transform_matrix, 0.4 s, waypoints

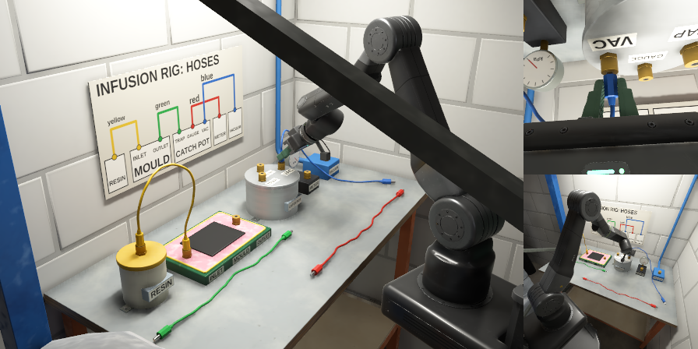R 731 -28 172, 69 18 -70, -26 97 0, 17. Base. Camera -464 939 782, 74 -54 -40, -60 -80 -1
matrix: -0.672 -0.258 0.694 0.731 -0.181 0.966 0.183 -0.028 -0.718 -0.003 -0.696 0.172; gripper: 0.017
base: 0.000 0.000 0.000

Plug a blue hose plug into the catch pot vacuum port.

matrix: -0.682 -0.259 0.684 0.730 -0.183 0.966 0.183 -0.028 -0.709 0.000 -0.706 0.158; gripper: 0.000
